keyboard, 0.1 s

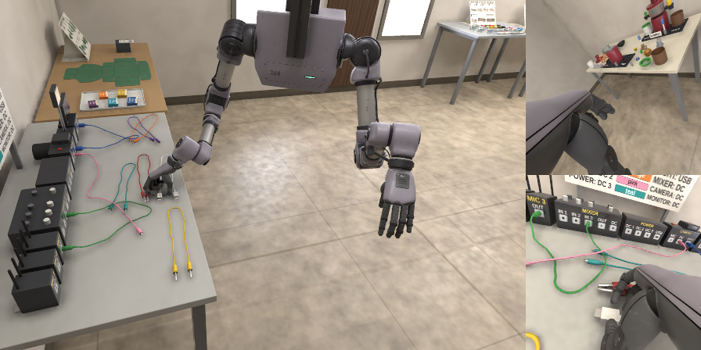R -348 894 1103, 0 94 -35, -100 2 6, 12, tips 15 27 108, 23 65 109, 5 44 74, -11 40 66, -27 38 60. L 369 635 740, 0 100 0, 19 0 98, 96, tips 15 12 123, 26 -106 124, 5 -106 125, -16 -106 122, -40 -102 103. Base. Camera 897, 4 57 82, 100 -6 0

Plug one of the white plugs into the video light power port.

R> d1 f1
